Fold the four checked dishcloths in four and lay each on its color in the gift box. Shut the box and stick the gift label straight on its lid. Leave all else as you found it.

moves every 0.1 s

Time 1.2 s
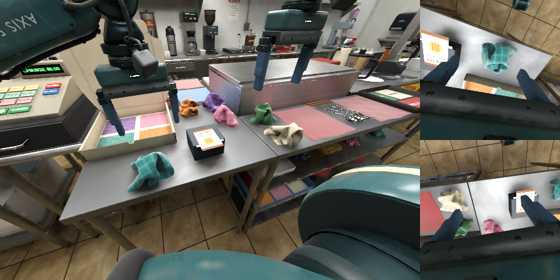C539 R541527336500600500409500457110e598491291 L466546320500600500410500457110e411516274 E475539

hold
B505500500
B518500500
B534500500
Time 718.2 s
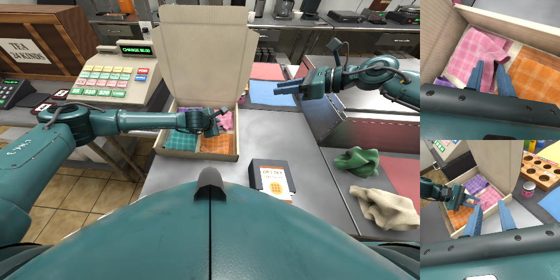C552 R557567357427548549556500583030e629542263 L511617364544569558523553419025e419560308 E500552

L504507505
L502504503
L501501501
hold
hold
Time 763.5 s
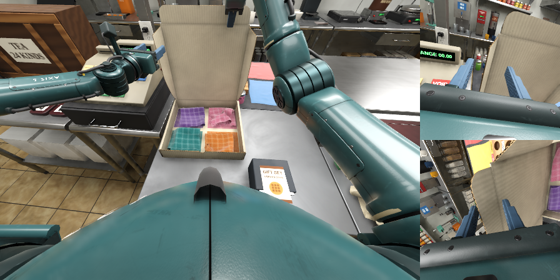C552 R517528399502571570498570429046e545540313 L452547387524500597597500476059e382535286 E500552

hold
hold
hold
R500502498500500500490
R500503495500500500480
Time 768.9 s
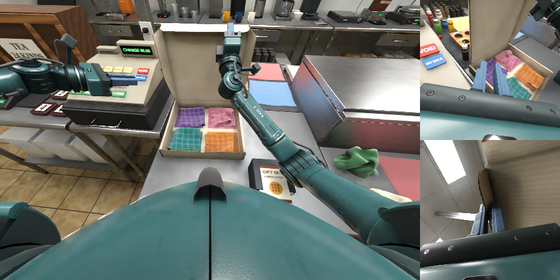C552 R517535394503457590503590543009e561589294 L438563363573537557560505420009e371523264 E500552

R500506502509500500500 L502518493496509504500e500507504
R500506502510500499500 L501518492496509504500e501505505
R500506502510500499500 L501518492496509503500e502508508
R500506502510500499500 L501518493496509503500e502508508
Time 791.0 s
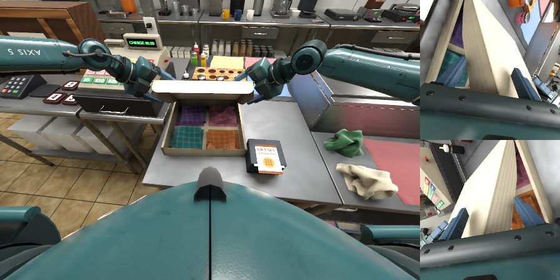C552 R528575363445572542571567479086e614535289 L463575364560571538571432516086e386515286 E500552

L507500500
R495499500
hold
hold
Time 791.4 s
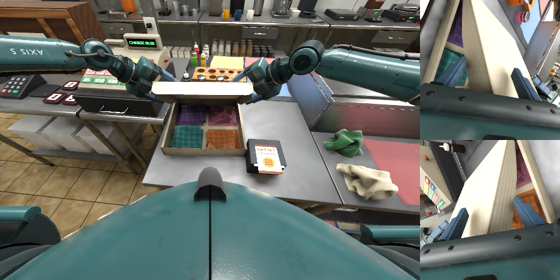C552 R527575363444572542571568479086e613535290 L464575364560571538571431515086e387515287 E500552

R495501501501500500497 L504501501501500500495
R493503502 L504503503501500500491
R492504504 L502504506
R492505507500501500497 L501505508
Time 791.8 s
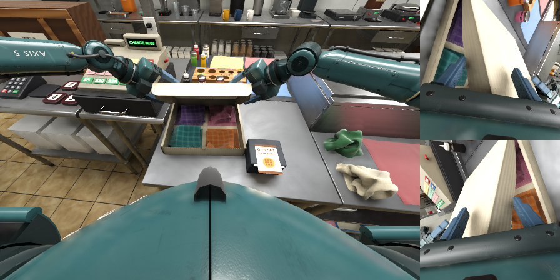C552 R526576364444571542571568480084e612536290 L464576365560570538571431515086e387516287 E500552

R492506509 L500507509
R492507509500501499497e490497509 L500507510501499501495
R494507508 L501508509
R496507507500501499497 L503509507
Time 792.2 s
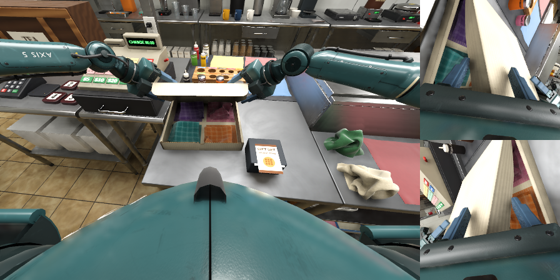C552 R525578367444571542570568479078e610535293 L462578369560570539571431514074e388518289 E500552

R497508507 L504510505
R497509507500500499497 L504511505499500501500
R497510507 L503511506
R497510505 L503511506
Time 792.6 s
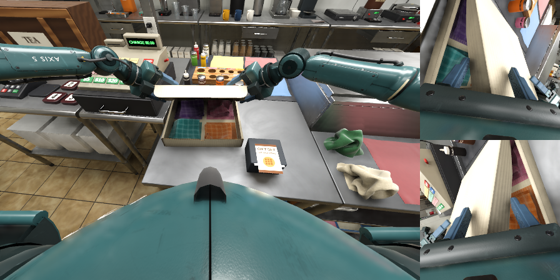C552 R524580370443570544570569481075e609537294 L463581371561569540570430514074e388520291 E500552

R497508503498501498497 L503509504
hold
L503506500
R498505500
hold
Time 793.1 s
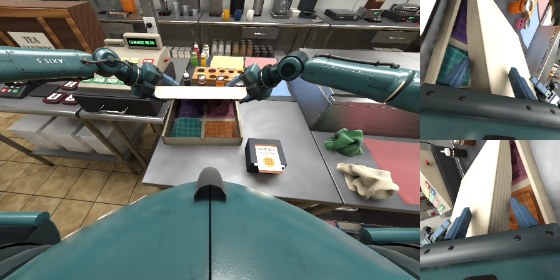C552 R524581371443569545569570481074e609538294 L463581372561569540570430514074e389521292 E500552

L503505500498500502496
R498508499 L503508499
R498513498 L502513497
R499517497 L501517496
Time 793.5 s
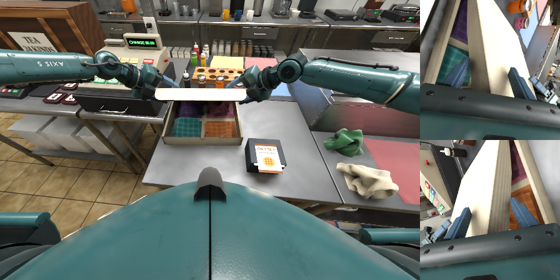C552 R524583371443568545569570482074e609538294 L463583372562567541569429513073e388522292 E500552

R499519497496500497500 L501519496
R499520497 L500520497
R499520496 L500520497
R500517497 L501517498
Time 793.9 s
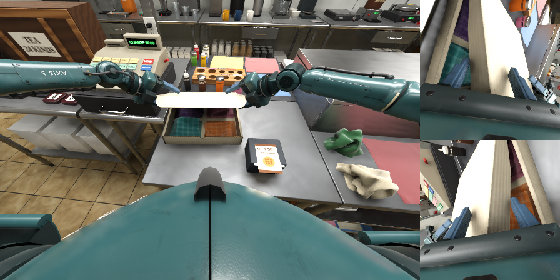C552 R524587370441566547567572483075e610541294 L463587370563566542568428511074e387525291 E500552

R500514499494500495508
L500510501
R499506499493500495508
R498504499494501495508
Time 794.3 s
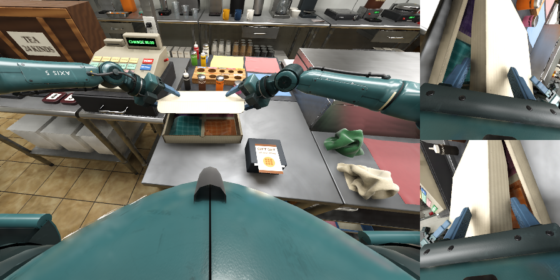C552 R525589369444571543570568479075e609541293 L463589369560570539571431515071e388524291 E500552

hold
R499501499500500499508
hold
R499501499500499500508
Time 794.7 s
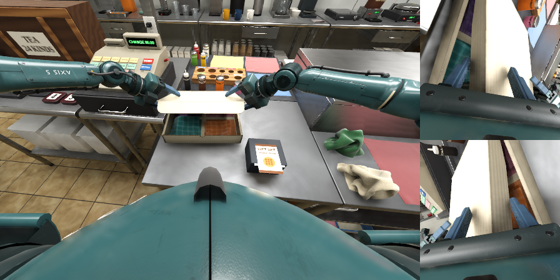C552 R524589369445571543570568479072e609540294 L463590370560570539571431515071e389523292 E500552

hold
R500501500500499500508
hold
hold
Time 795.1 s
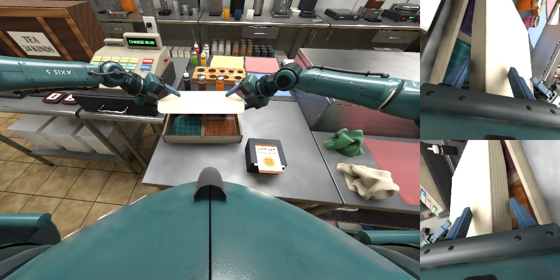C552 R524589369444571543570568479071e609540294 L463590370560570539571431515071e389523292 E500552

R500505499 L501504499
R500509498 L501508499
R500512497 L500511498
R500512498 L500511498
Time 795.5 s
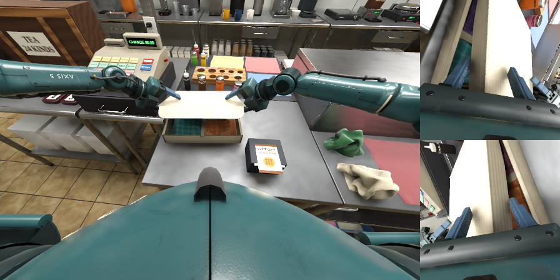C552 R524592368444570543570569480071e609542294 L463593369560570539571432515071e389525292 E500552

R500512499 L500511499500500500497
R500513499 L501511499500500500509
R500513499 L501513499
R499512499 L501512499
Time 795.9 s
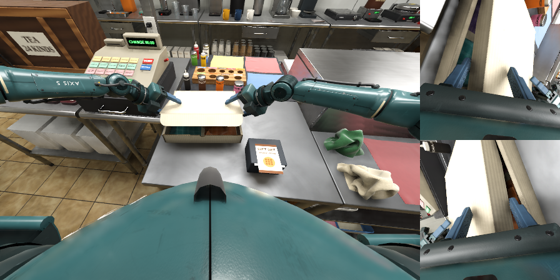C552 R524598367444571543570568479071e609544293 L463598368559570539571432515070e389527293 E500552

R499508500 L501507499
R499503500
hold
hold
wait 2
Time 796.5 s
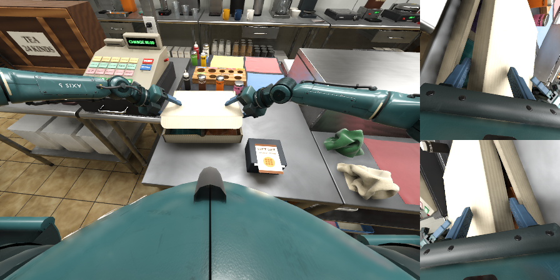C552 R524599367444571543570568479071e609545293 L463599368559571539572432515070e389528293 E500552

R503501500e500497500 L497500500
R507501500 L493499500
R510501500 L491499501
R510501500500500499508 L491500501500500500483
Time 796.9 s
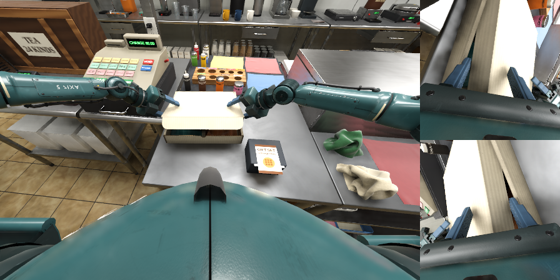C552 R527600367444571543570568479070e610545292 L460600368560570539571432515070e388529292 E500552

R511501500500500499508 L489500501
R511500500500500500508 L488499500
R511499500500500500508 L488500499
R511497500500500500508 L489500500
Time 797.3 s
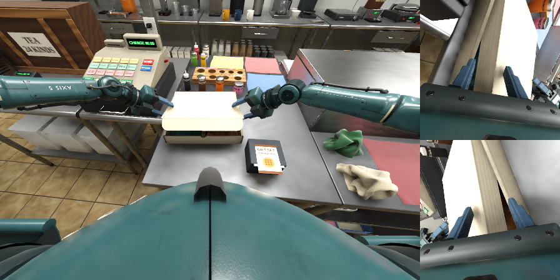C552 R532600367444571543570568479065e612545290 L455600368559571539571432515054e385530290 E500552

R512489500500500500508 L493500500
R512480501500500500508
R512475501500500500508
R510477499500501500508
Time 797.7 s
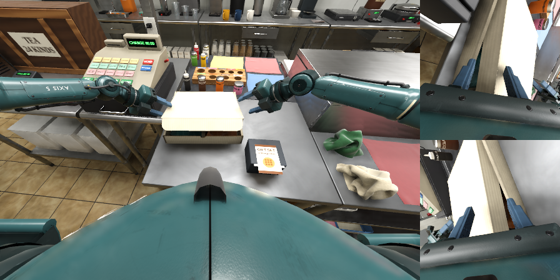C552 R537591367444571543570568479061e615543287 L454600368559570539571432515053e385531289 E500552

R496480490501503503508e507488493
R482484481502506505508e505491494
R474487478503508506508e504494496
R473488478503508506508e501499499 Le499502499
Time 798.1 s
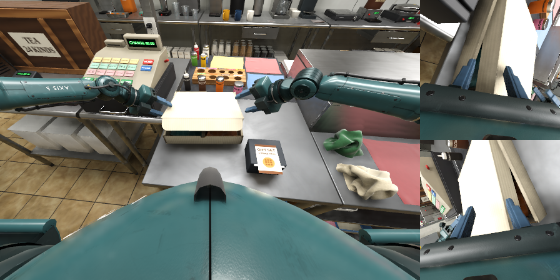C552 R529584359444565551563573476057e618538285 L454599368559570539571432515054e385530289 E500552

R473488478502508506508
R474487478502508507508
R474489477503508507508
R473489478503508507508
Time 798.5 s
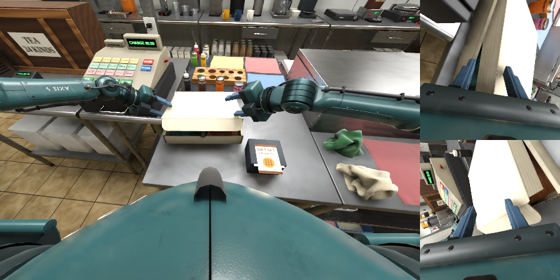C552 R518579349445558560553580472053e617542285 L454600368559571539571432515053e384531289 E500552

R471496478504510508508
R470505478504512509508
R469509478505512510508
R469509479505512510508
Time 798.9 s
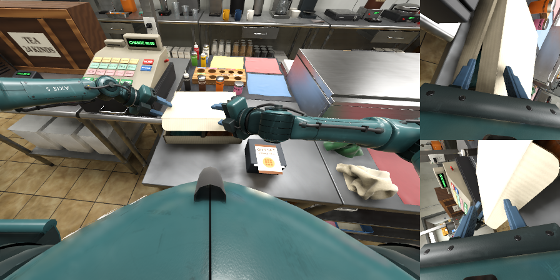C552 R505581339449547572537588469049e609555291 L454600368559571539572432515053e384531289 E500552

R469509478505512510508
R471510478505512509508e459540511
R477513485503509507508
R482516494502506504508
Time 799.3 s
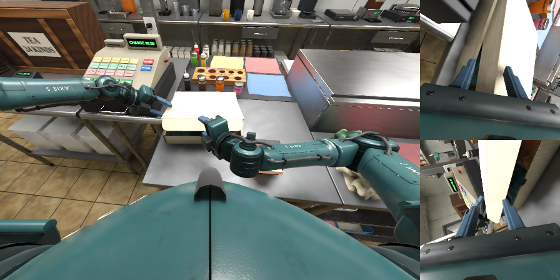C552 R493586332455537582521593470045e593572295 L454600368559571539571432515053e385531289 E500552

R484518498502504503508
R484517498502504503508
R484517499501504503508
R485517500501503503508
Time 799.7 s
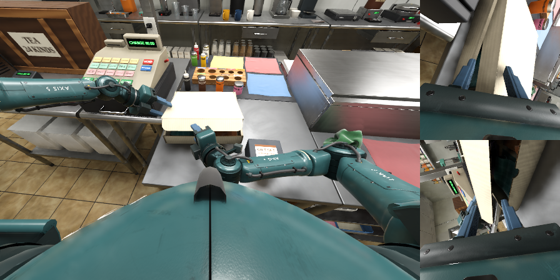C552 R486594332459533585515595471041e584581294 L454600368559571539572432515053e384531289 E500552

R491511500501502502508
R497504500501501500508
R500500500500500500508
R500499500500500500508
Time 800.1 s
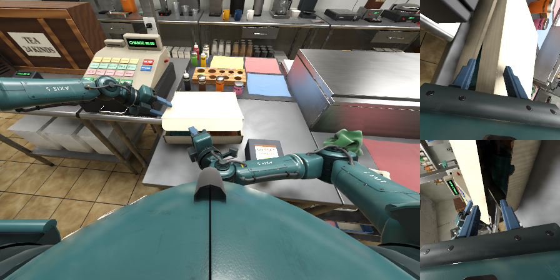C552 R485596332460531586513595472037e581583294 L454600368559571539571432515053e384531289 E500552

R500500500500500500508
R500500500500500500508
R500500500500500500508
R500500500500500500508
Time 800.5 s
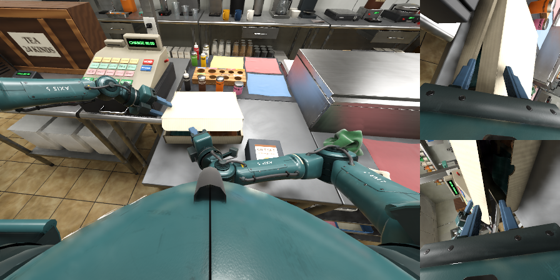C552 R485596332460531586513595472034e581583294 L454600368559571539571432515053e384531289 E500552

R500500500500500500508
R500500500500500500508
R500500500500500500508
R500500500500500500508
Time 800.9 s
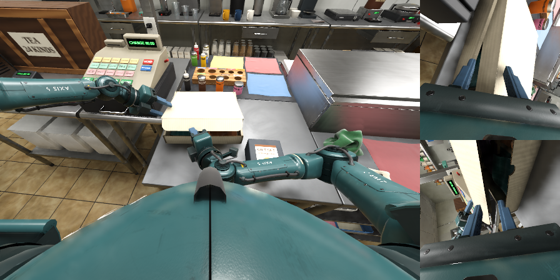C552 R485596332460531586513595472029e581583294 L454600368559571539571432515053e384531289 E500552

R500500500500500500508
R500500500500500500508
R500500500500500500508
R500500500500500500508
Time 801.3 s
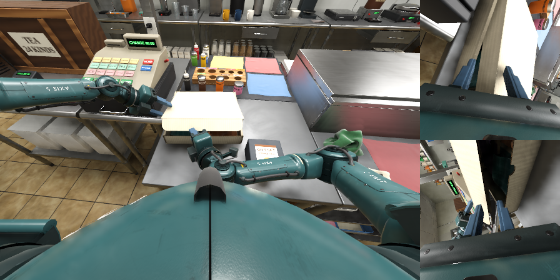C552 R485596332460531586513595472025e581583294 L454600368559571539571432515053e384531289 E500552

R500500500500500500508
R500500500500500500508
R500500500500500500508
R500500500500500500508
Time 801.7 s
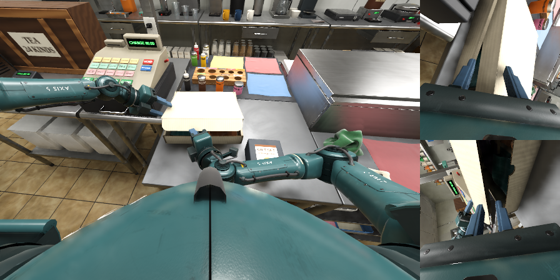C552 R485596332460531586513595472021e581583294 L454600368559571539571432515053e384531289 E500552

R500500500500500500508
R500500500500500500508
R500500500500500500508
R500500500500500500508
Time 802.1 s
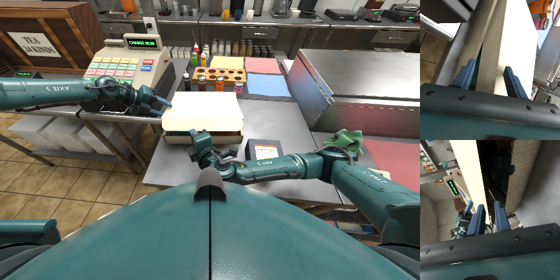C552 R485596332460531586513595472018e581583294 L454600368559571539571432515053e384531289 E500552

R500500500500500500508
R500500500500500500508
R500500500500500500508
R500500500500500500508
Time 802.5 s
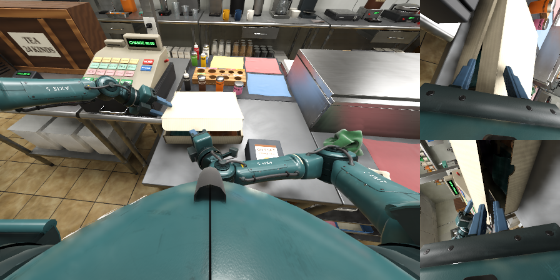C552 R485596332460531586513595472013e581583294 L454600368559571539571432515053e384531289 E500552

R500500500500500500508
R500500500500500500508
R500500500500500500508
R500500500500500500508
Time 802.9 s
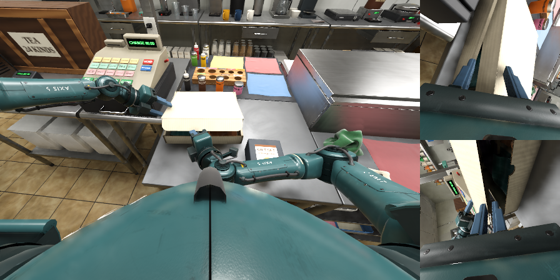C552 R485596332460531586513595472009e581583294 L454600368559571539571432515053e384531289 E500552

R500500500500500500508
R500500500500500500508
R500500500500500500508
R500500500500500500508
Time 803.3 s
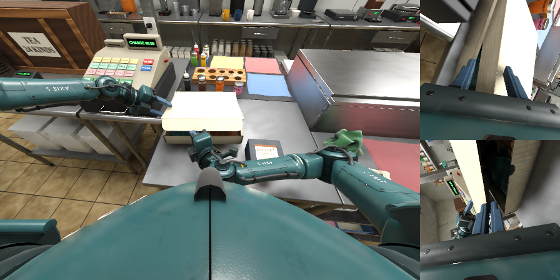C552 R485596332460531586513595472006e581583294 L454600368559571539571432515053e384531289 E500552

R500500500500500500508
R500500500500500500490
R500499502
R501499504
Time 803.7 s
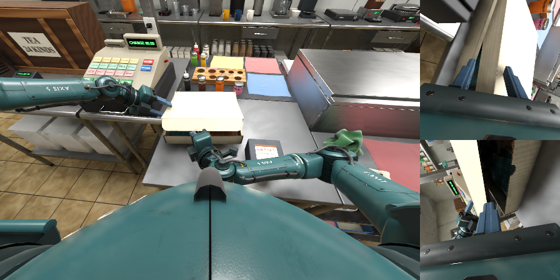C552 R485596332460531586513595472000e581583294 L454600368559571539571432515053e384531289 E500552

R501499505
R500499505
R500502505 L500501500
R500506505 L500502500
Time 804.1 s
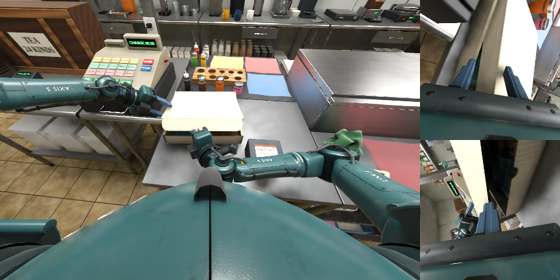C552 R485596334460531586513595472000e581583294 L454600368559570539571432515054e384531289 E500552

R500508506
R500508506 L500503500
R500508506 L500503500
R500508507 L500503500
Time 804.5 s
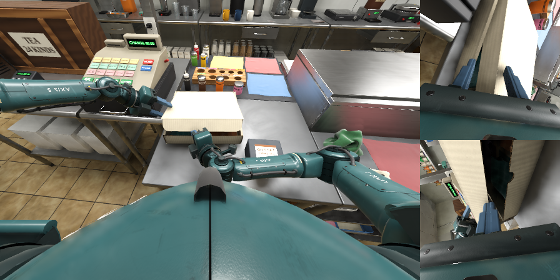C552 R485600337460531586513595472000e581583294 L454600368560570539571431515054e384532289 E500552

R500508507 L500503500
R501507508e501497502 L500504500
R500506509 L500503499
R500504509 L500502499
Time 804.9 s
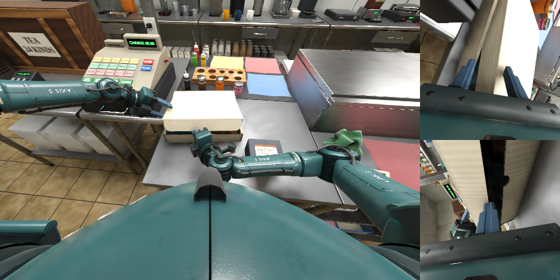C552 R485602340460531586513595472000e582583294 L454601368560570539571431515054e384532289 E500552

R500504509 L500502499
R500504508 L500502499
R500503506 L500502499
hold
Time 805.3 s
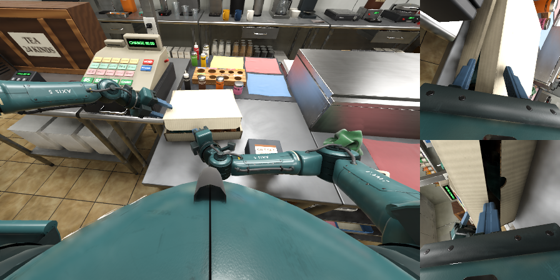C552 R485604342460531586513595472000e582583294 L454602368560570539571431515054e384532289 E500552

hold
hold
L503501500500500500511
L505501500
L507502501
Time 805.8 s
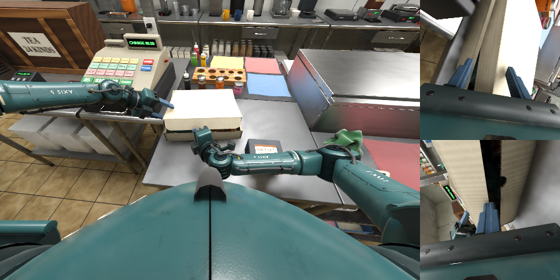C552 R485603343460531586513595472000e582583294 L455602368560570539571431515065e385532289 E500552

R500500500 L507500502
L506500501
L506499501500500500507
L505501501
